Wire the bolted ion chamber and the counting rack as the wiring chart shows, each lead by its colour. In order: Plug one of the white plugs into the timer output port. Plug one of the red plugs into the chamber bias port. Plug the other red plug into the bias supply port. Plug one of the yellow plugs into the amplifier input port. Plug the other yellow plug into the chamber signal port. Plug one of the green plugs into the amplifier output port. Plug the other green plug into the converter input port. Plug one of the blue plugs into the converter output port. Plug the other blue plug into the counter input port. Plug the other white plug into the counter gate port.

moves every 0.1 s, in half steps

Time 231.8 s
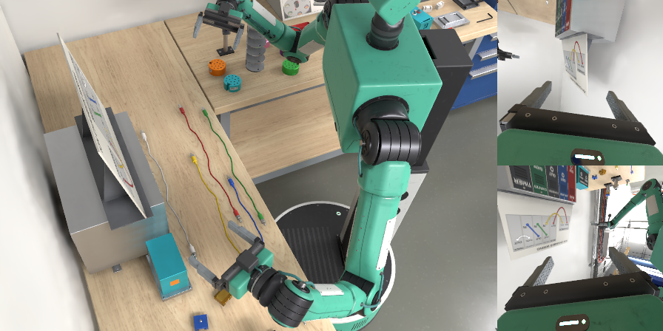C552 R485733549480507402597518482110e560795623 L490737387426507567433497426110e584800386

R502498500 L502498500
R502492500 L502492500
R502480502e498482500 L502480502e498482500
R504466502e502466498 L502466502e500466502
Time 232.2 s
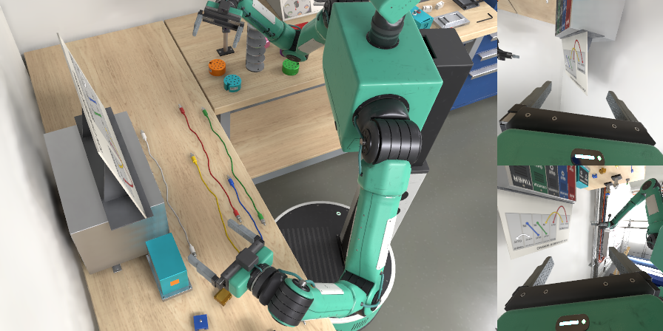C552 R485731549480507402597517482110e559793623 L489735387426507567433497426110e584799385

R504462502e504460498 L504462502e502460504
R504472500e502472498 L504472500e500470502
L502486500
hold
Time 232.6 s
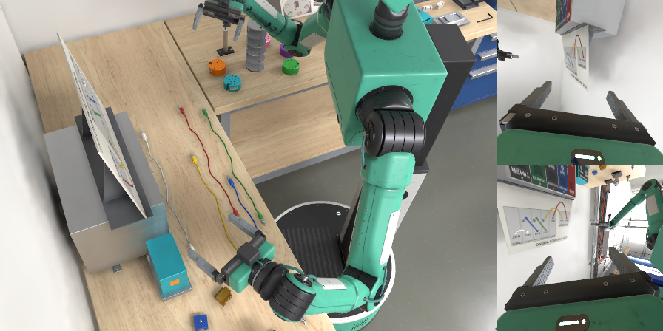C552 R485726549480507402597518482110e560787623 L490730387426507567433497426110e584793386

hold
hold
hold
B499501501
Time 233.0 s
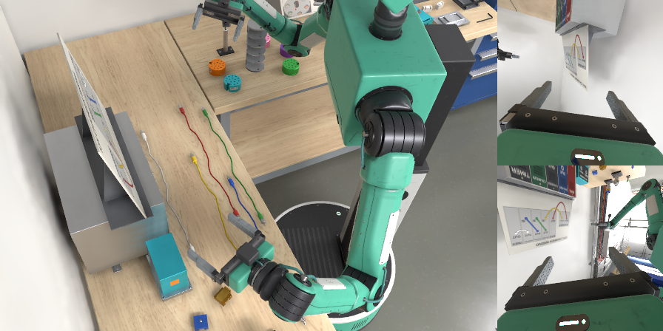C552 R485726549480507402597518482110e560787623 L490730387426507567433497426110e584793386

B496510505
B490524511
B484537517
B480544521
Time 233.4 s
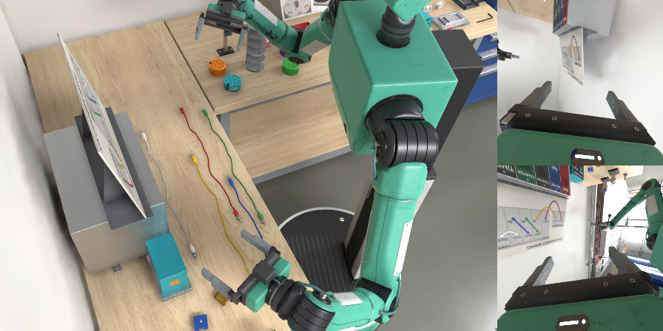C552 R489726535484507402597517485110e561787613 L500730372423507564436497423110e592793377

B479545521
B483537517
B489524512
hold
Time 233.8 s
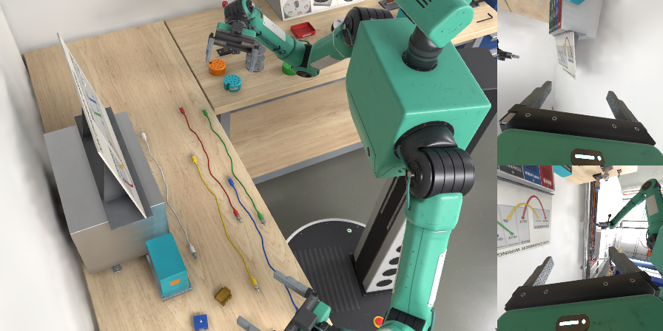C552 R496725514488508401598518490110e564787596 L514730353421506560439497421110e607793361

hold
hold
hold
L510500490
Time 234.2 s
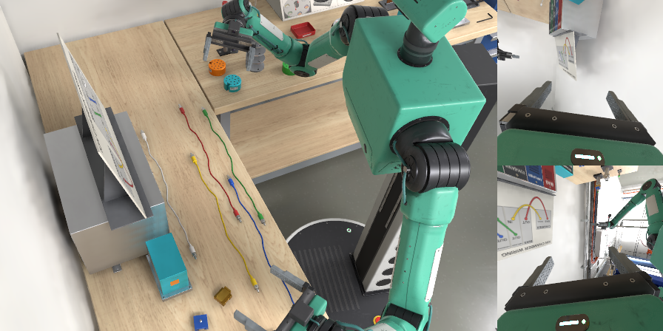C552 R495726517488507401598517490110e563787596 L513730355421507560439497421110e608793361

hold
hold
hold
hold
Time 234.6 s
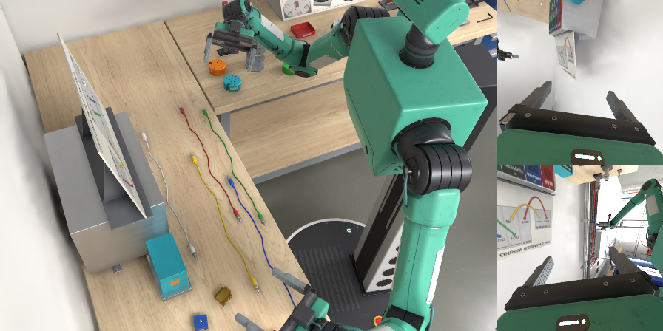C552 R495726516488507401598517490110e564787595 L513730354421507560439497421110e608793361

R502498502
R504496500500500500460 L504498502500500500460
R496484500490500494460 L501486520510504500460
R488468500478502485460 L497472546524508503460
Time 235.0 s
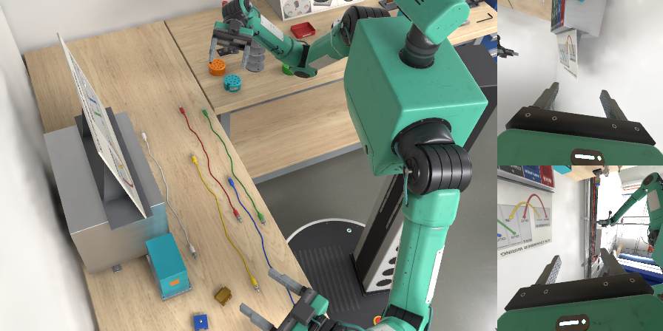C552 R494724516488503401598514489070e563787595 L513728357422504562438501422072e607793362

R472450501463502473460 L494454574542516503460
R458432505451502463463 L493440596556524501461
R452426509445500459500 L497432598562528500500
R454426515443500456500 L504430592562532498500e448524565
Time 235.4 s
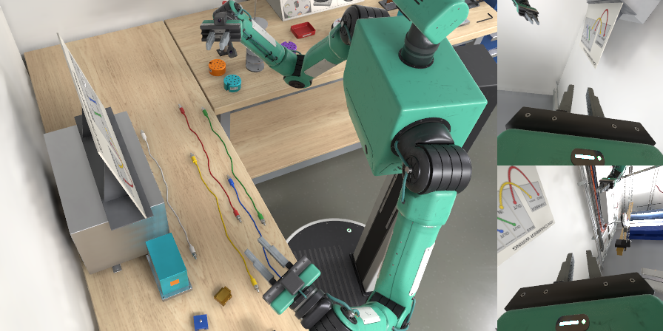C552 R485710517484472405598482489025e558791586 L512716376433477571426530440025e600798371

R455430521443498458500 L512430580562534498500
R455430525443496458500 L518428573562536498500
R455434529443492458500e475516443 L520432559558536496500
R455436535443490458500e475512445 L521436549556536493500
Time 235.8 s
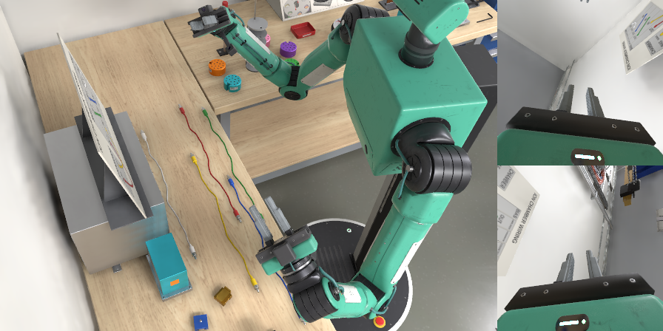C552 R475696522474441423587452507025e554795575 L515701391451447569417551480025e591802385

R453444539443490460500e481510453 L521440539556538493500
R457450543443490462500e485506462 L523442531554538493500
R459458545445490463500e487504468 L521446521554540493500
R461462547443488462500e489500478 L520448513554540493500
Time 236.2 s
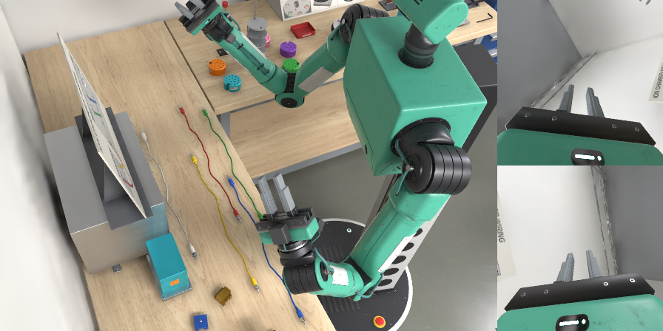C552 R465686532460424449570438537025e550796567 L519689396465424555421555526025e585804398

R461470547443488462500 L514452504554540491500
R461480547443488462500 L508458498554540489500
R463494545443490460500 L500466490556540489500
R463510541443490458500 L492474484556538487500
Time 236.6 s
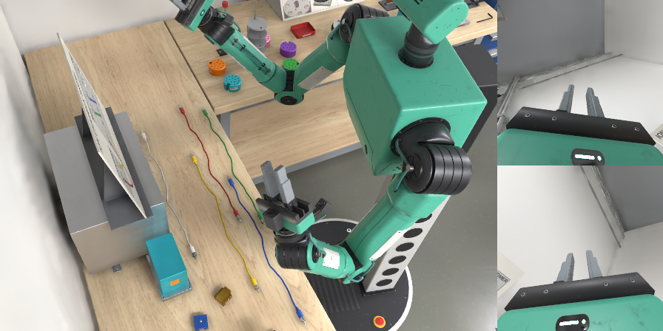C552 R456684541441422478548444568025e549795569 L519681395471409530439542568025e582804410

R465528533447492455500 L483484480556536483500
R467546525451492451500 L471496475559536480500
R476566513457494447500 L455512475559530476500
R482584504461494443500 L439530476557524469500
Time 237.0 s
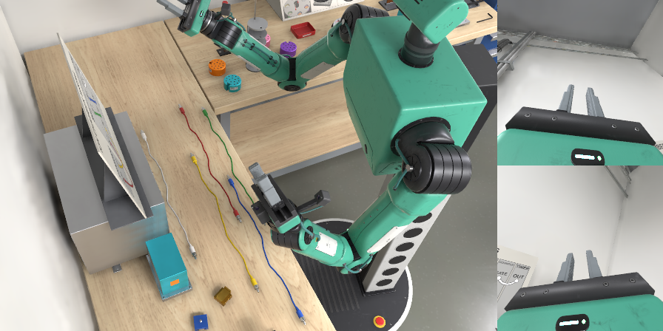C552 R449695546417444499526459587025e552791581 L511682391459409499464515592025e583805417

R492600492466494439500 L421556478551516457500
R502612482472496435500 L410580482545510447500
R513622472478496433500 L410600486534502441500
R521632471484494434500 L414614490520496436500
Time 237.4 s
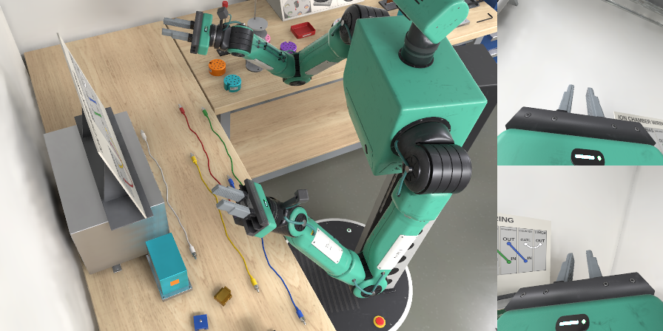C552 R450720543401488503506470595025e555790587 L492700388428434478472499596025e592806400

R527636473488494436500e518498516 L426622494510494436500e529474371
R533638473492494436500 L438626496506494436500
R541632473494492438500 L454630501504498436500
R547624475496492442500 L466636505504502434500e514468418
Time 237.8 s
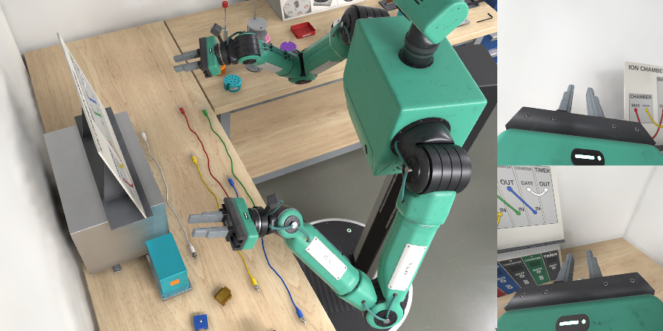C552 R458750537406534497489478597025e560790589 L479728388407475474471509595025e597801378

R553612475497492448500 L480642511504506432500e512468426
R553596477499492454500 L494642516504508434500e508470442
R536562485501494468500 L509642522506510434500e509474454
R516522494 L523638527508512434500e507478462
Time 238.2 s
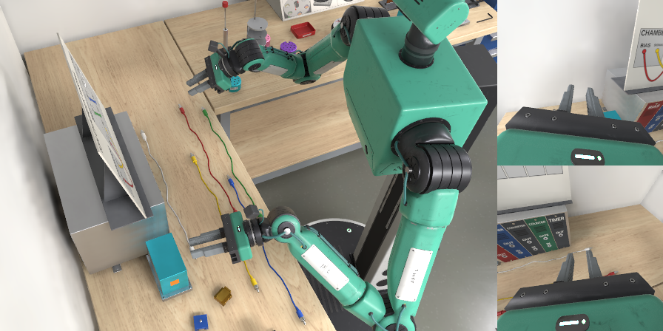C552 R466767533419558493479483596025e563791590 L479758392405522480484517597025e601795366

R504502500 L537632531510512434500e505482468
L551630537512514436500e505484476
L565618542516516438500
L571602544518516440500
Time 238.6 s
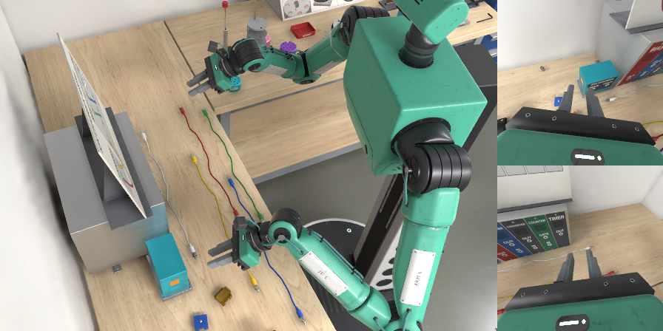C552 R466767533419558493479483596025e563791590 L490785400423564494502512599025e604792360

L551562529511510458500
L522522513
L504502502502500496500
hold
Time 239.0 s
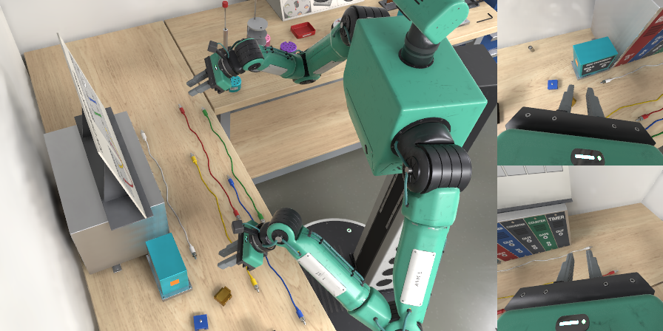C552 R466767533419558493479483596025e563791590 L495791403432574498506508600025e604791360

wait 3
R504498500
R504496500 L502496500
hold
hold
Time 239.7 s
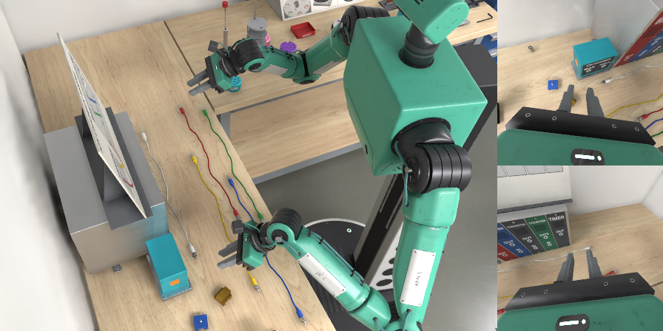C552 R467766533419558493479483596025e563791590 L495791403432573498506508600025e603791360

hold
R502506482500490498500
R505514458500480496500
R504526428500472494500
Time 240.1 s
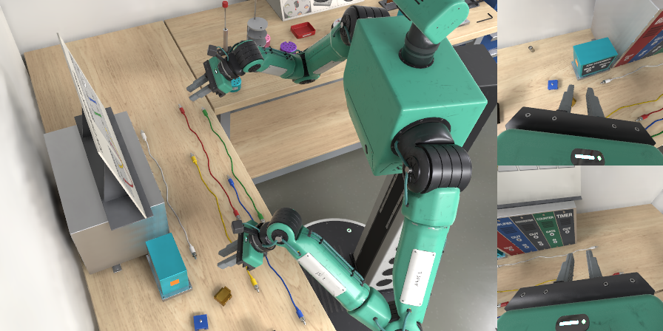C552 R467769527421560485470483594025e563791590 L495791403432573498506508600025e603791360

R504534406502466494500
R505540392502462492500
R507540388500462492500
R507542390500462492500
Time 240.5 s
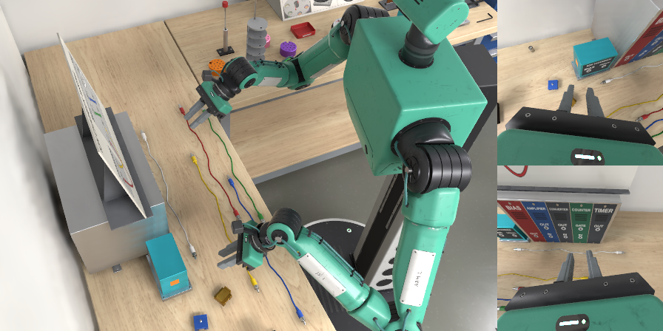C552 R467778504431564466445484582025e557792584 L495791402432573498506508600025e603791360

R507544390502462494500
R509544392502464494500
R509546392500464492500
R509546394500462492500
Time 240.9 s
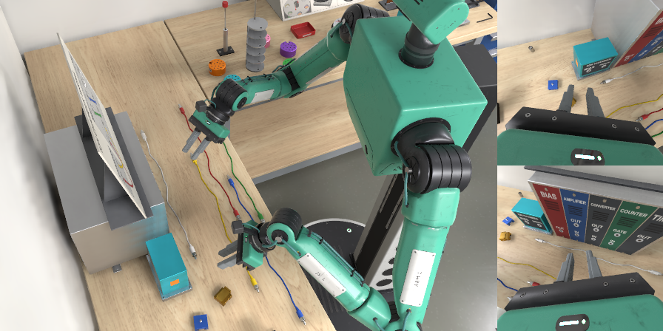C552 R468788481446568451424487564025e550793575 L495791402432573498506508600025e603791360

R509546392502462492500
R509548394502462492500
R509552396500462494500e466500441
R509556400500464494500e470498439
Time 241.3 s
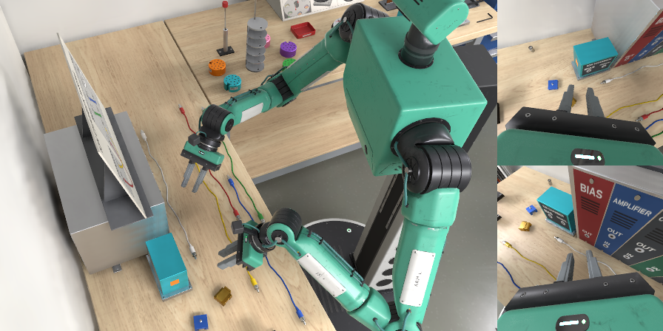C552 R470799459465571439409491541025e542793564 L495791402432574498506508600025e603791360

R511558404502464492500e466494437 L504498502
R510560408502464492500e466490435
R510568412500462492500e468490433
R510572424500462494500
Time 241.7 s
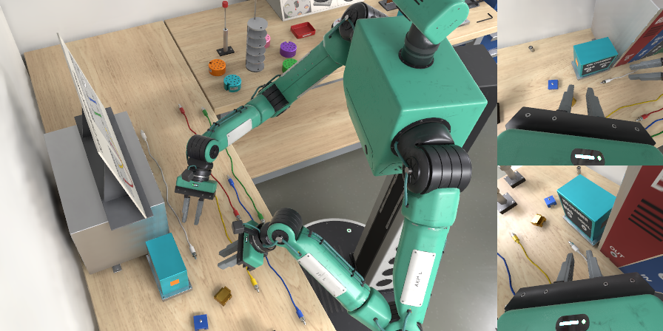C552 R471813439487574434401496514025e535791550 L495791402432573498506508600025e604791360

R510568442502464494500
R509552464502470494500
R508534484500476494500
R506516496500486498500
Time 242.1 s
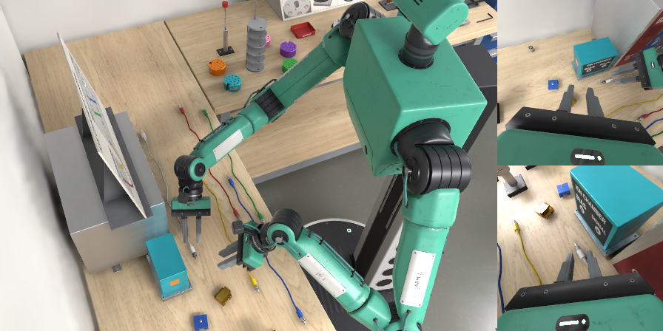C552 R473824432504575434400500494025e530788541 L495791402432573498506508600025e604791360

hold
hold
R500498502500500500500
hold
hold
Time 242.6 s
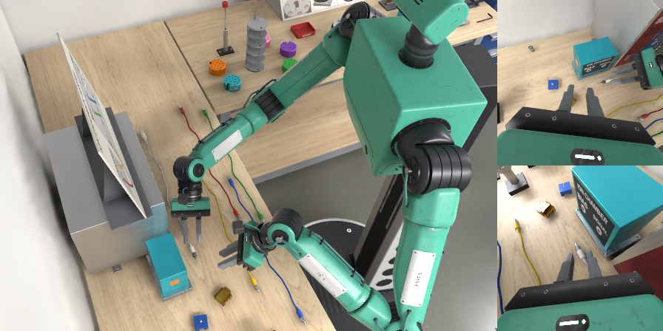C552 R473824432505575434400500493025e530788541 L495791402432573498506508600025e604791360

hold
hold
R502498504
hold
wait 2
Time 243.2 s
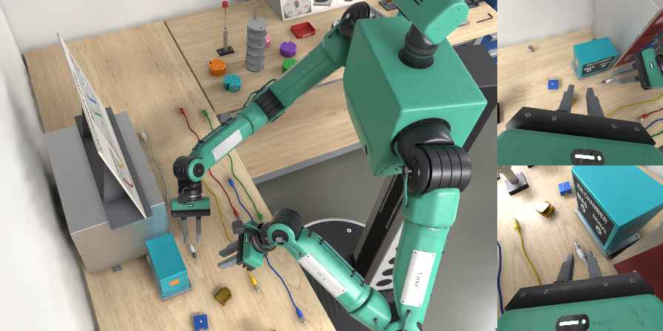C552 R473824432505575434400500493025e530788541 L495791402432573498506508600025e604791360

R502502496
R504510488
R504522486
R504530488
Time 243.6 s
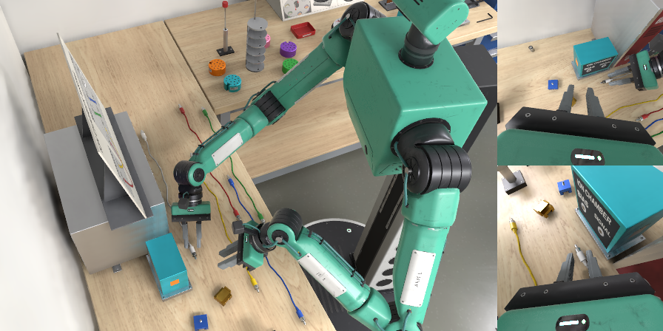C552 R473828430505575434400500493025e530788539 L495791402432573498506508600025e604791360

R504526494
R502516500500498500500
hold
hold
hold
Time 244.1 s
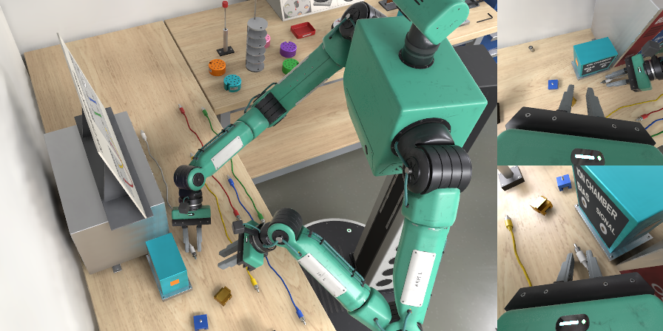C552 R473830429506575434400500492025e531789537 L495791402432573498506508600025e604791360

R502502502500500500475
hold
hold
hold
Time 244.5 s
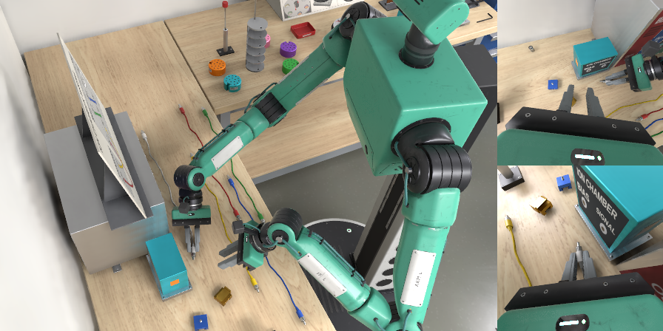C552 R473830429505575434400500492013e531789537 L495791402432573498506508600025e604791360

hold
hold
R502484508500510500500
R504464516500520500500
R501438538500528500500
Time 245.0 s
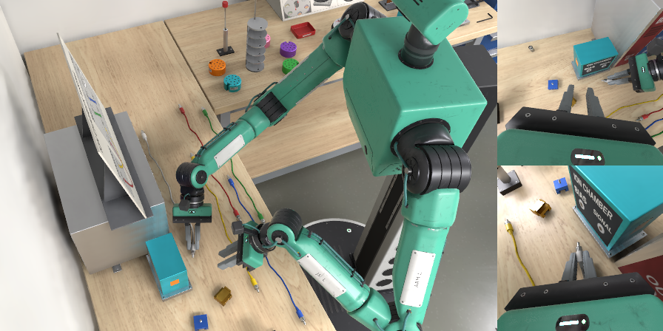C552 R473827430501575434400500499013e532790540 L495791402432574498506508600025e604791360

R496424564500534500500
R490424586500536500500
R483436598500536498500
R475448603500536498500
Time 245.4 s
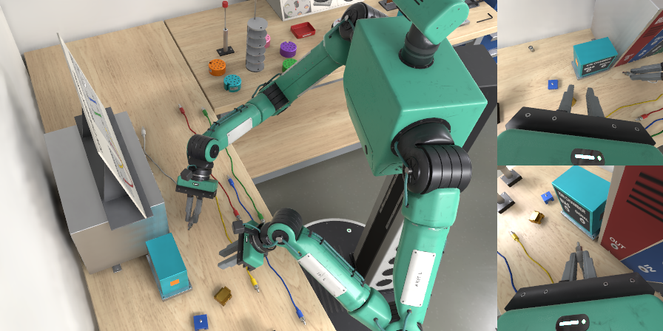C552 R471812447483575436403500525013e536791554 L495791403432573498506508600025e604791360

R473458605500534500500
R471464607500534500500
R469468611500536500500e527500557
R465474611500536500500e527498551
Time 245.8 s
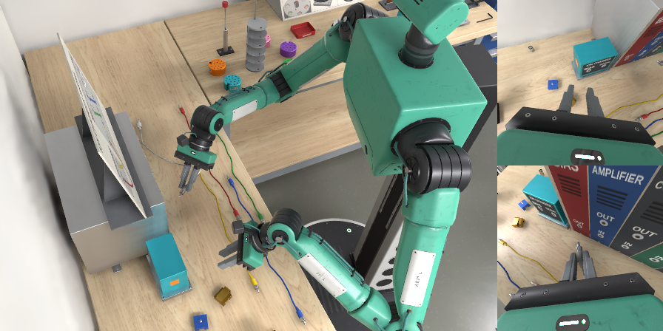C552 R465804470467575442413500549013e542791568 L495791403432573498506508600025e604791360

R461478611500536500500
R457484613500536500500
R455490611502536500500
R449494607502536500500
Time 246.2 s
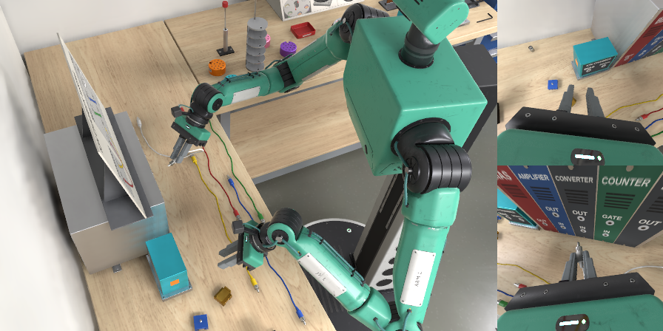C552 R456801494453575453429500571013e547789579 L495791403432573498506508600025e604791360

R441498600500536500500
R432506584500536500500
R428512560500536500500
R443510529500532500500
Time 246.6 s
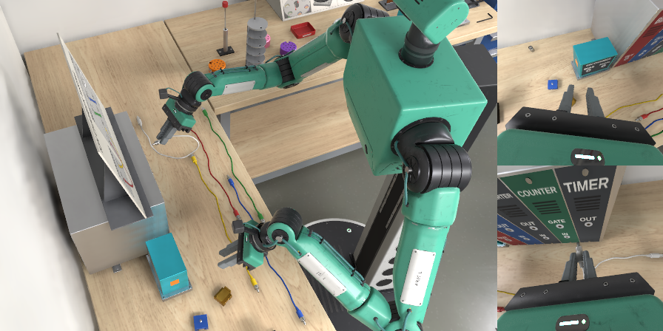C552 R442802512443575467450501587013e546788581 L495791403432573498506508600025e604791360

R462508507502526502500
R482502496502514502500
hold
hold
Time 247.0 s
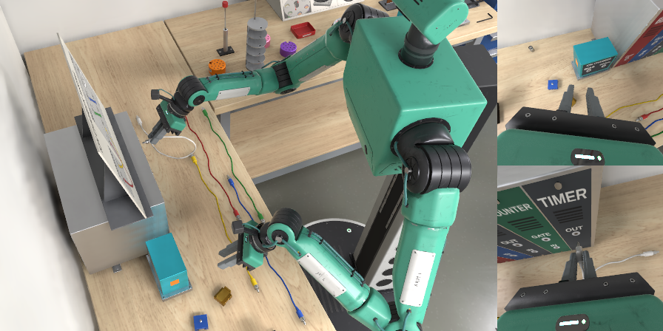C552 R436803512439575474461500592013e544790576 L495791403432573498506508600025e604791360

hold
hold
hold
R502498498
R502498498
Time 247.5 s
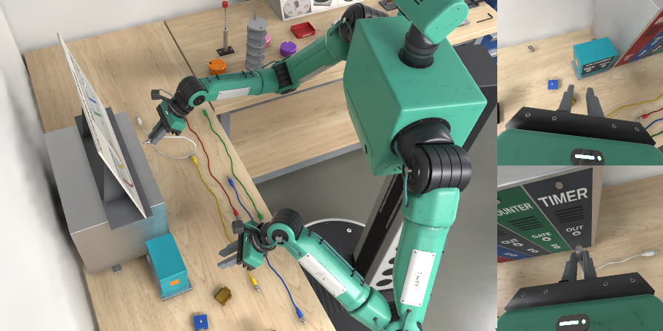C552 R436804512439575474461500592013e544790576 L495791403432573498506508600025e604791360

hold
hold
R502498500
hold
